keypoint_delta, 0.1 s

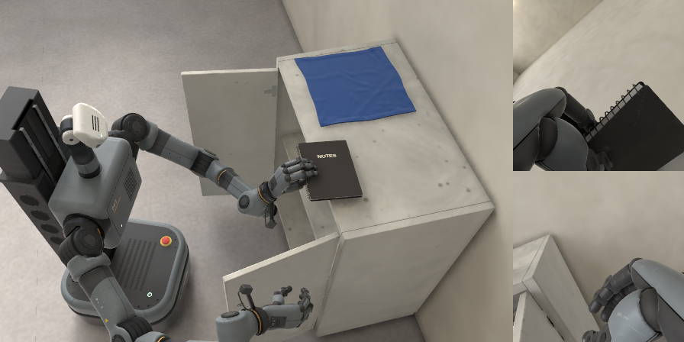R 96 1231 482, 28 56 78, 94 -1 -34, 21, tips 17 28 123, 25 66 125, 6 66 124, -14 66 121. L 159 1176 818, 97 -12 23, 11 99 4, 7, tips 17 -35 123, 24 -58 126, 6 -58 125, -14 -58 121. Camera 2112, 0 82 58, 100 0 0

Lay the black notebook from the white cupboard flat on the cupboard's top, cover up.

R499499500505501499496501502t500500500i500499500m500500500r500500500 L512515498499503499502516500t504471487i498521491m500509495r500505498
